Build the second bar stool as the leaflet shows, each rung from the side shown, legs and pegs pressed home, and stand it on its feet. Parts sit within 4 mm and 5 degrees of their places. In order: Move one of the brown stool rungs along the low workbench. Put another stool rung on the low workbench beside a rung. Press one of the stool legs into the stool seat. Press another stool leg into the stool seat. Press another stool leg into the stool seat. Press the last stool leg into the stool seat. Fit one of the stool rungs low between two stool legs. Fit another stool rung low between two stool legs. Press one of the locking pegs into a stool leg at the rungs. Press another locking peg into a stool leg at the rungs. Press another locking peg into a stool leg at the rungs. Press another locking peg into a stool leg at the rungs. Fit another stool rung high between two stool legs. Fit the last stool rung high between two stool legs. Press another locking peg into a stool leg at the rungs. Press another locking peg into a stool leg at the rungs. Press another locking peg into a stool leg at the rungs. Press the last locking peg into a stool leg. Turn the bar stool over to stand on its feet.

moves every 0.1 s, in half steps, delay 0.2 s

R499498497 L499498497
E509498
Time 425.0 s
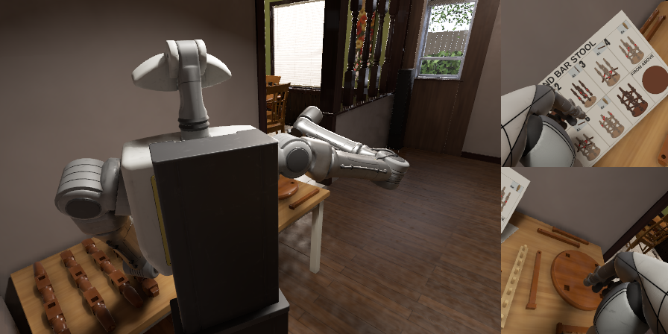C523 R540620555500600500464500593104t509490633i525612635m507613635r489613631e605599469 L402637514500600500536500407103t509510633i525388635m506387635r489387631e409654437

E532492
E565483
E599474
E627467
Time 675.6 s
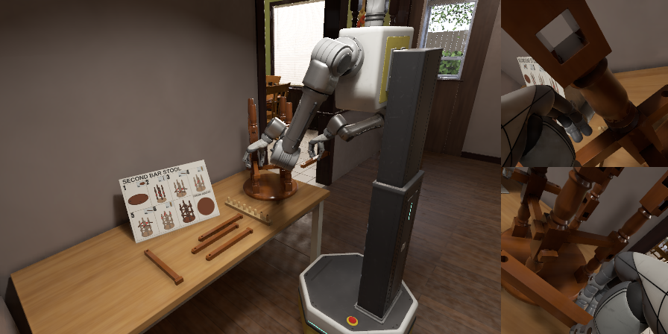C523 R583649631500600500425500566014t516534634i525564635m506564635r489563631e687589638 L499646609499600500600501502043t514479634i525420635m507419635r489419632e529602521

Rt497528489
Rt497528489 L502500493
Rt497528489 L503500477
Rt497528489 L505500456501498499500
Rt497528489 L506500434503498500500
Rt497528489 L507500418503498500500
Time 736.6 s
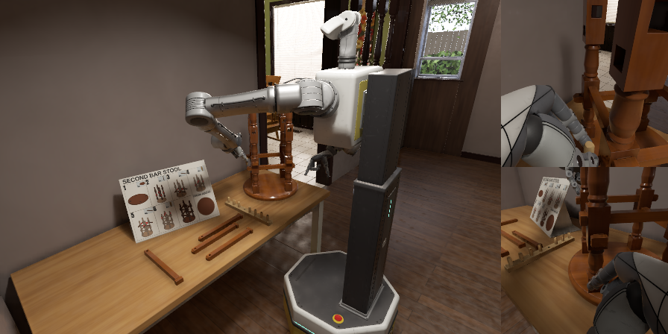C523 R583669619481582446405500532073t509490633i516610635m506547580r489543572e689586658 L487643624557582511513504401000t517460634i518436635m507452568r489453560e452544529

hold
L503500497
hold
hold
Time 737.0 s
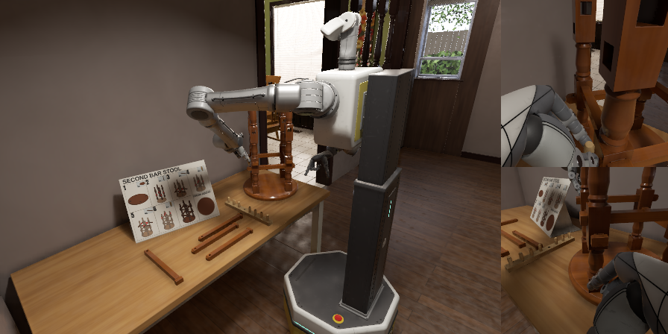C523 R583669619482582446405500532073t509490633i516610635m506547580r489543572e689587659 L489644623557582510512504401000t517460634i518436635m507452568r489453560e451550526

L503498497
hold
L507502497
L509504498
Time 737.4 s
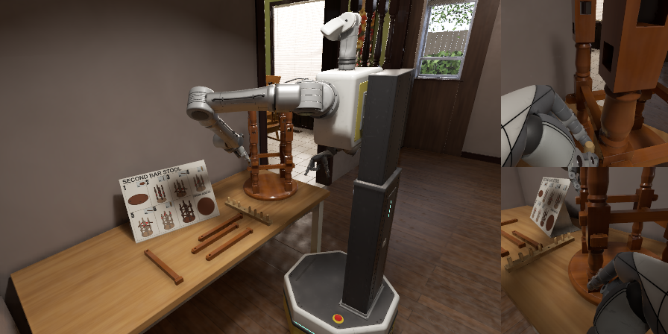C523 R583669619481582446405500532073t509490633i516610635m506547580r489543572e689587659 L490644624556582510512503401000t517460634i518436635m507452568r489453560e451550526

L507506497
L503504497
L503504497
L504506499
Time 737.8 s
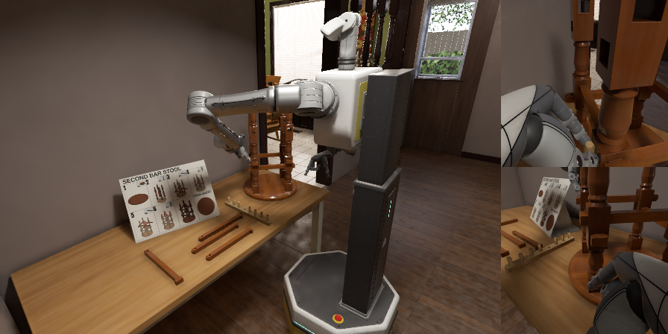C523 R583669619481582446405500532073t509490633i516610635m506547580r489543572e689587659 L490645623556582510512503401000t517460634i518436635m507452568r489453560e451554523

L503506497
L503508497
L503510497
L503498497
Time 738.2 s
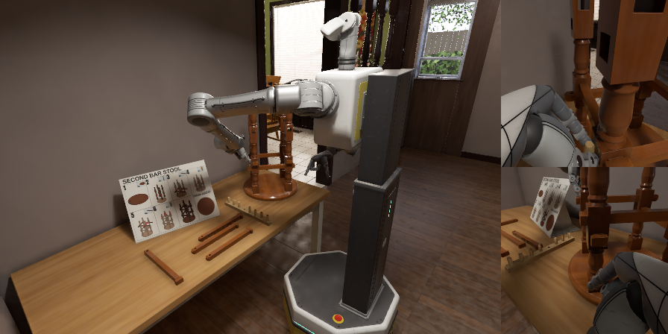C523 R583669619481582446405500532073t509490633i516610635m506547580r489543572e689587659 L490646623557582510512503401000t517460634i518436635m507452568r489453560e452555524

Lt504485495i502517494
hold
hold
hold
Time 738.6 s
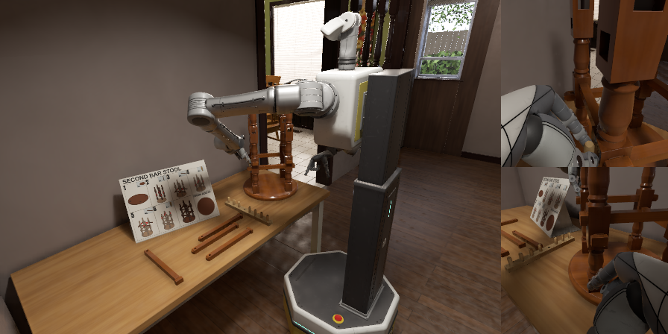C523 R583669619482582446405500532073t509490633i516610635m506547580r489543572e689587659 L490646624557582510512503401000t517460634i517436635m507452568r489453560e452555524

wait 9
L503500497
hold
L503502497
L503504497
hold
L502508496
L503498497
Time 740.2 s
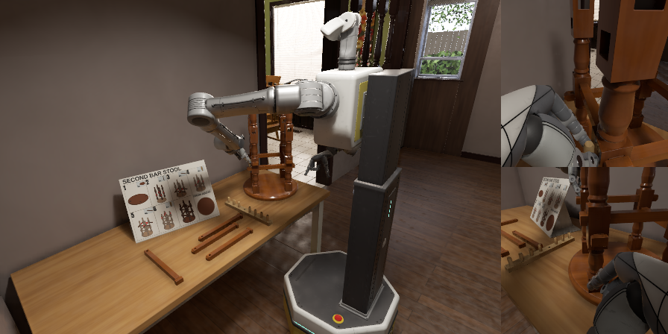C523 R583669619481582446405500532073t509490633i516610635m506547580r489543572e689587659 L490647624557582510512504401000t517460634i517436635m507452568r489453560e452555524

hold
hold
hold
hold
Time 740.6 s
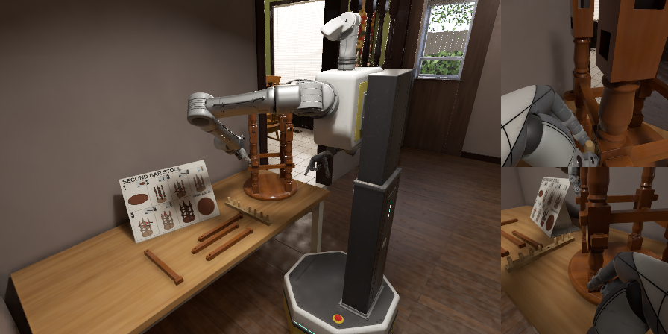C523 R583669619481582446405500532073t509490633i516610635m506547580r489543572e689587659 L490647623556582510512503401000t517460634i517436635m507452568r489453560e452555524

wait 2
L503496497
L502494499503500500500
L502496499507500499500
L502498499510500500500
hold
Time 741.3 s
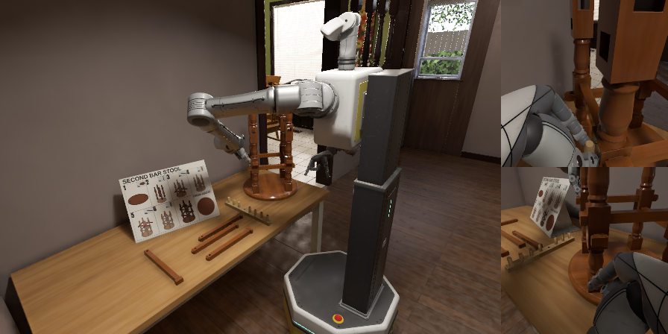C523 R583669619481582446405500532073t509490633i516610635m506547580r489543572e689587659 L490646624557582512512506401000t517460634i517436635m507452568r489453560e451556523

hold
L500500497
L500502497
L502504499
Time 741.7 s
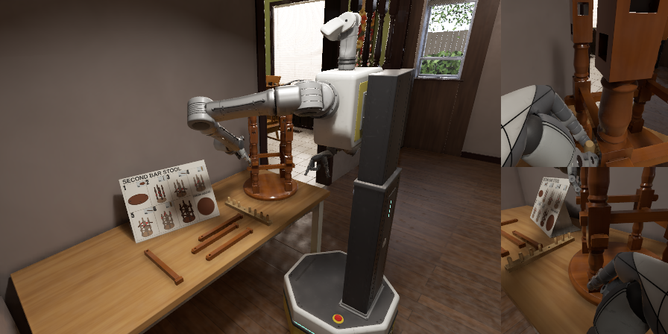C523 R583669619481582446405500532073t509490633i516610635m506547580r489543572e689587659 L490646624557581514512508401000t517460634i517436635m507452568r489453560e451558521

L503506497
L503506497
L503508497
L503498497
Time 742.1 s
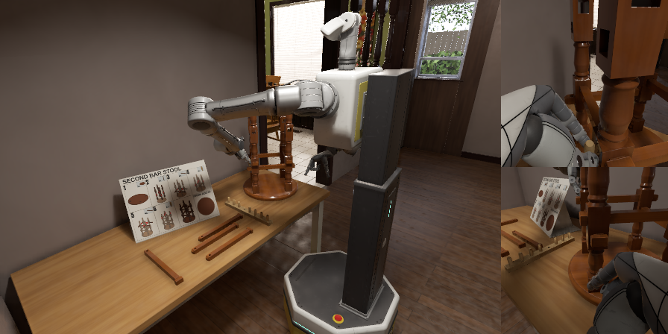C523 R583669619481582446405499532073t509490633i516610635m506547580r489543572e689587659 L490647624557581514512509401000t517460634i517436635m507452568r489453560e452559521

hold
hold
hold
hold
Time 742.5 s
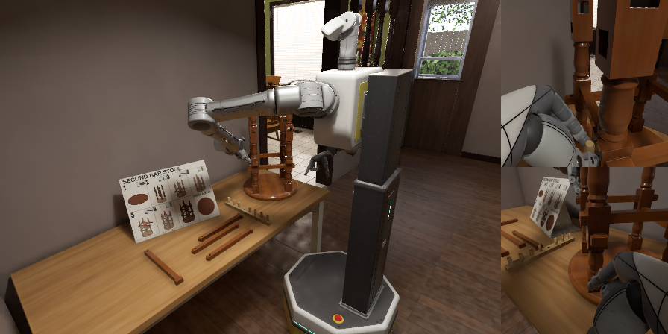C523 R583669619481582446405500532073t509490633i516610635m506547580r489543572e689587659 L490647624557581514512508401000t517460634i517436635m507452568r489453560e452559521

hold
Lt503481493i504522491
L502502499t504475490i505527488
L502504499t504475489i505527487
L503506497t504474489i505527487
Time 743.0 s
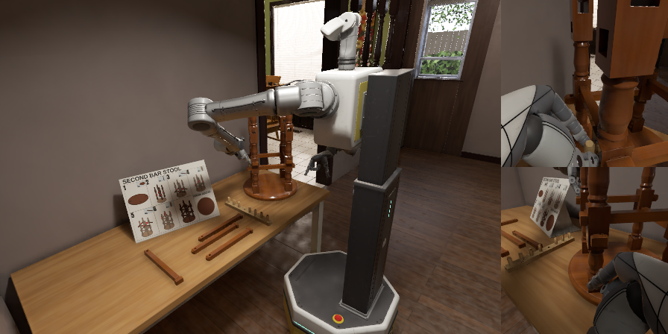C523 R583669619481582446405500532073t509490633i516610635m506547580r489543572e689587659 L490647624557581514512508401000t517460634i517436635m507452568r489453560e452559521

L503506497t504474489
Lt504474489
L502502499t504474489
L502502499
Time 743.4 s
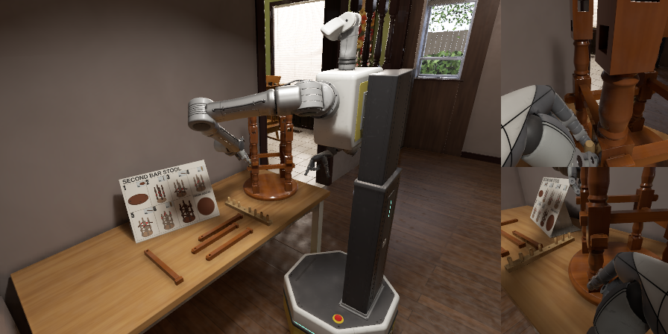C523 R583669619481582446405500532073t509490633i516610635m506547580r489543572e689587659 L490648624557581514512508401000t517460634i518437635m507452568r489453560e452559522

L502504499
hold
hold
L502502499
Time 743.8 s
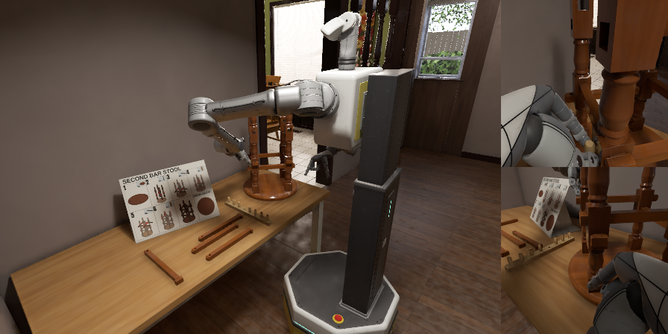C523 R583669619481582446405499532073t509490633i516610635m506547580r489543572e689587659 L490648624557581514512508401000t517460634i518437635m507452568r489453560e452559522

hold
L503502497
L502504499
hold
hold
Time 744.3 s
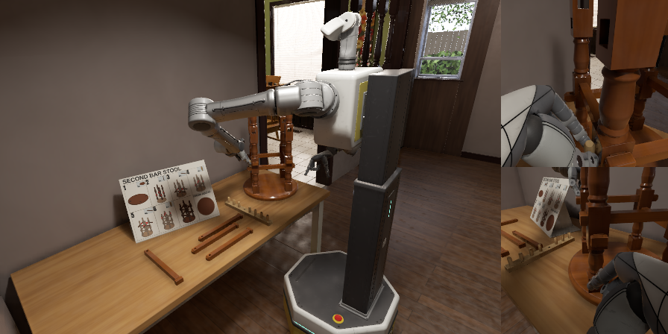C523 R583669619481582446405500532073t509490633i516610635m506547580r489543572e689587659 L490649624557581514512508401000t517460634i518437635m507452568r489453560e452560522

hold
L502498499
L502500499
hold
L503496497
L503498497
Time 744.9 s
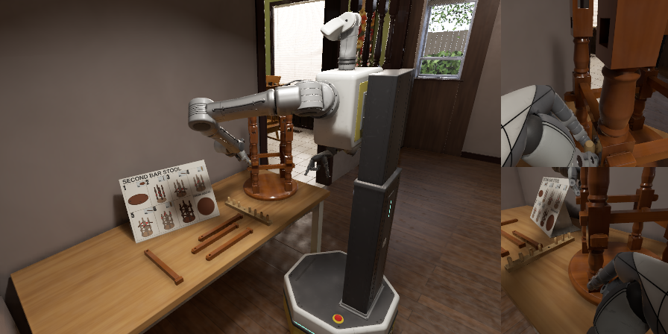C523 R583669619481582446405500532073t509490633i516610635m506547580r489543572e689587659 L490649624557581514512508401000t517460634i518437635m507452568r489453560e452559522

L503502497
L503504497
L503506497
hold
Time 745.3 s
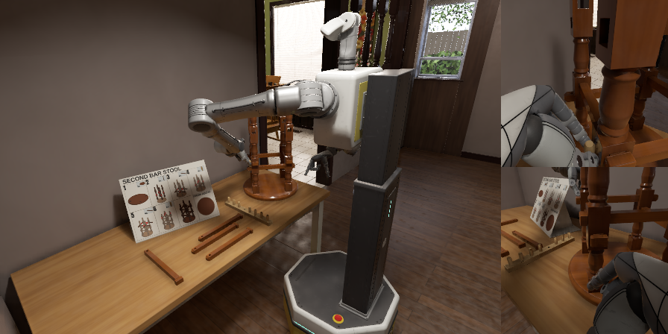C523 R583669619481582446405500532073t509490633i516610635m506547580r489543572e689587659 L490649624557581514512508401000t517460634i517437635m507452568r489453560e452560522

L506506498
L505502496
L500502497
hold
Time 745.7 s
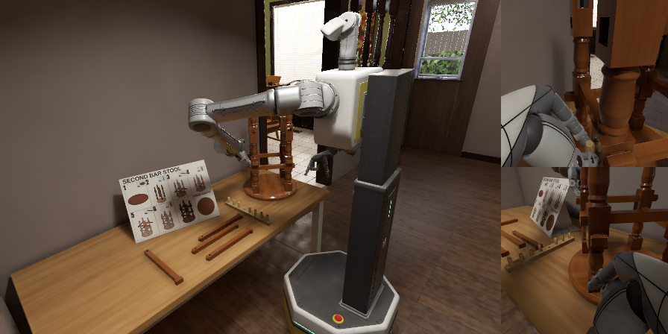C523 R583669619481582446405500532073t509490633i516610635m506547580r489543572e689587659 L490649624557581514512508401000t517460634i517437635m507452568r489453560e452561521

L500504497
hold
L500506497
L500508497
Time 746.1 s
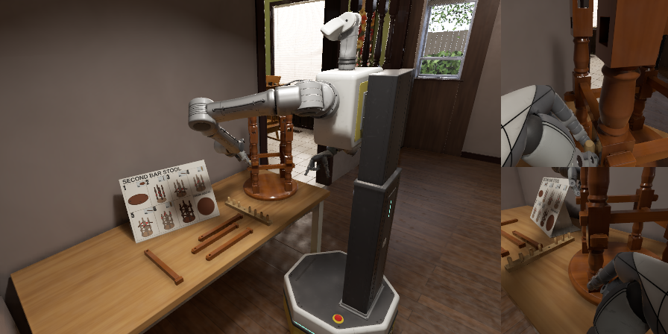C523 R583669619481582446405499532073t509490633i516610635m506547580r489543572e689587659 L490649624557581514512509401000t517460634i517437635m507452568r489453560e452559522

hold
L500508497499500498500
hold
L500508497499500498500
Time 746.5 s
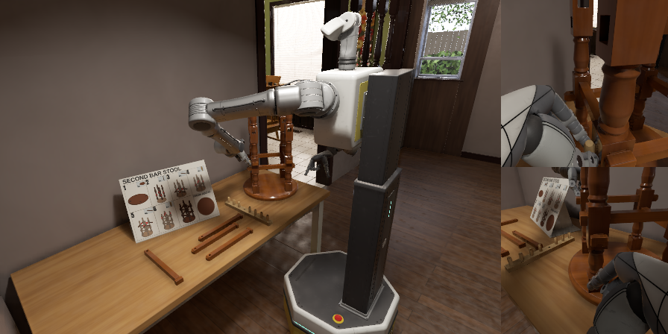C523 R583669619481582446405499532073t509490633i516610635m506547580r489543572e689587659 L490649624557581514512508401000t517460634i518437635m507452568r489453560e452558524

L500508497500500497500
L500506497
L502506496499498498500
L501506494499498498500
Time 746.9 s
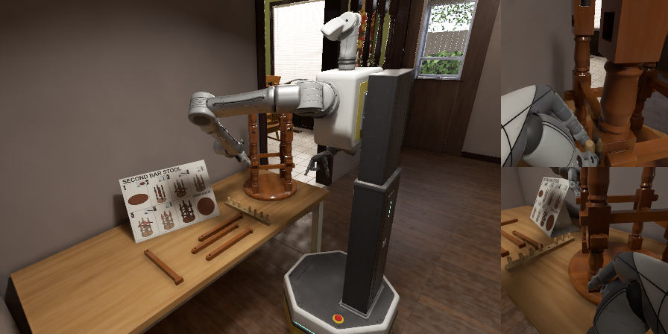C523 R583669619481582446405499532073t509490633i516610635m506547580r489543572e689587659 L490650624559580514512508401000t517460634i518437635m507452568r489453560e452555528

L502508496
L500508497499500498500
L500508497499500498500
L500508497
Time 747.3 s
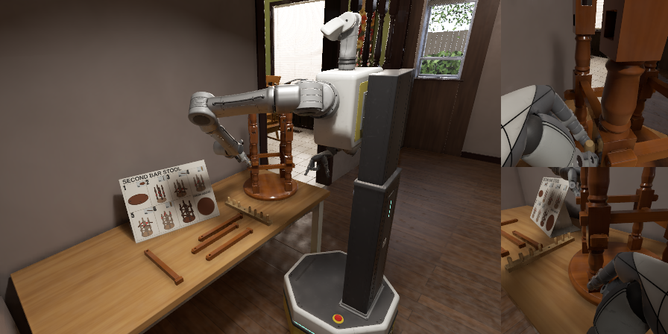C523 R583669619481582446405499532073t509490633i516610635m506547580r489543572e689587659 L490650624559579514513508401000t517460634i518437635m507452568r489453560e452555528

hold
L500498497500500500500
hold
hold
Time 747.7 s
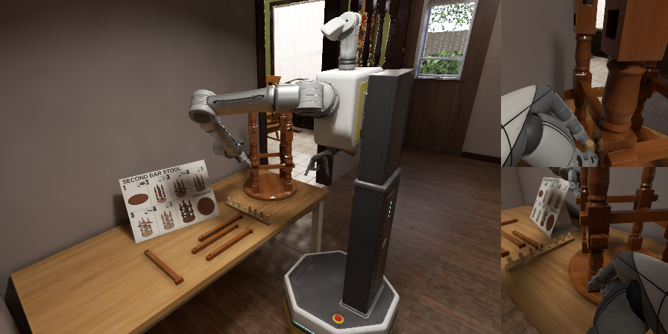C523 R583669619481582446405499532073t509490633i516610635m506547580r489543572e689587659 L490650624560579514513508401000t517460634i518437635m507452568r489453560e452554529

L500500497
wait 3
L500498497
L500496497
hold
L499496498
L499494498
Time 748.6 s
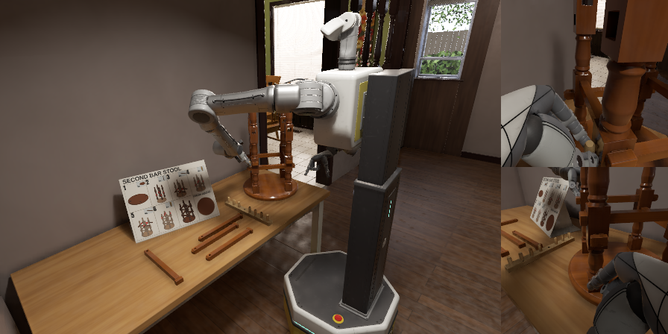C523 R583669619481582446405500532073t509490633i516610635m506547580r489543572e689587659 L490650624560579514513508401000t517460634i518437635m507452568r489453560e452554529

L500494497
L500492497
L500498497
hold
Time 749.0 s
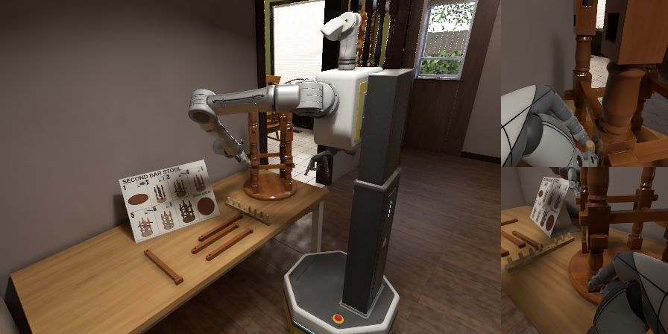C523 R583669619481582446405500532073t509490633i516610635m506547580r489543572e689587659 L490650624560579514513507401000t517460634i517437635m507452568r489453560e452553529

hold
hold
hold
hold
Lt503483494i503518493
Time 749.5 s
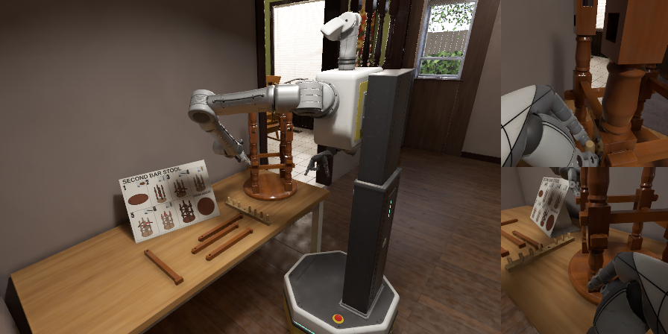C523 R583669619481582446405500532073t509490633i516610635m506547580r489543572e689587659 L490650624560579514513508401000t517460634i518437635m507452568r489453560e452553529

Lt501496499i501504499
Lt500501500i500499500
hold
Lt500501500
Li500500499
Lt500503500i500497500
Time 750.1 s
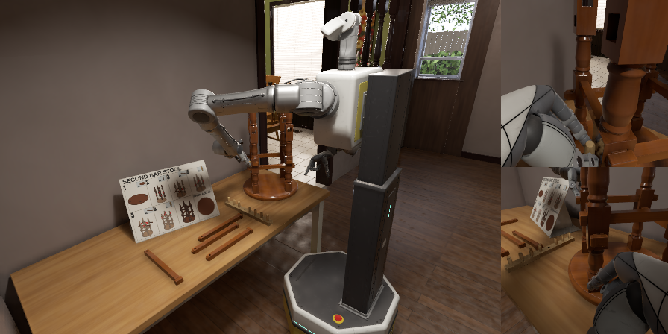C523 R583669619481582446405500532073t509490633i516610635m506547580r489543572e689587659 L490650624560579514513508401003t516463634i517435635m507452568r489453560e452553529

Lt499508499i499492500m500501505r500502504
Lr500503507
Lt499505500i499496500m500501508r500503507
Li499500500m499500506r500501506
Lm499499504r500500504
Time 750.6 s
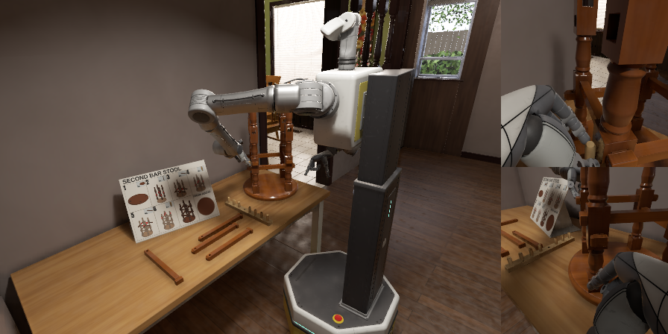C523 R583669619481582446405500532073t509490633i516610635m506547580r489543572e689587659 L490650624560579514513508401013t515470633i517428635m507453572r489456565e452553529

L500498497m500500502r500500503
L496496498i500501500m500500502
L490492498m500500502r500500501
L482484497m500500502
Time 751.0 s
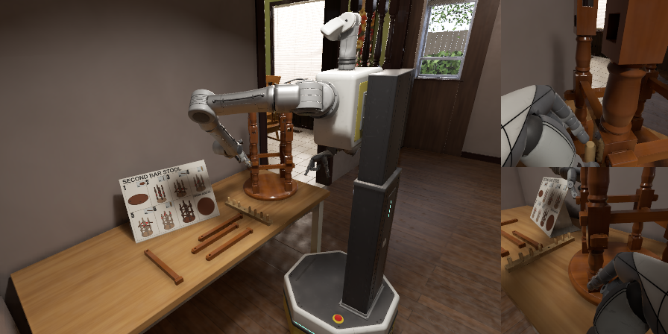C523 R583669619481582446405500532073t509490633i516610635m506547580r489543572e689587659 L490650624560579514513508401014t515471634i516428635m507453577r489456571e452553529

L474478493500498500500m500500502
L465476485500492500500
L472484481499486498500
L492500483499482498500e490582402
